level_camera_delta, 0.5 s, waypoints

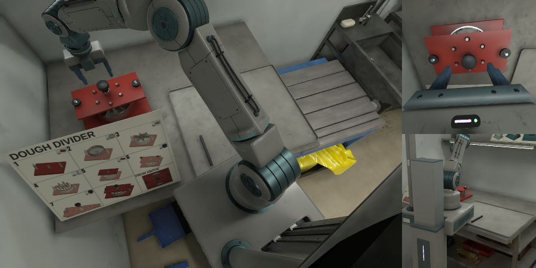R -348 614 514, 0 100 0, 91 0 41, 78. Base. Camera 809, 2 90 43, 100 -2 0

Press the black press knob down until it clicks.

R549498505500500500511 B500500500
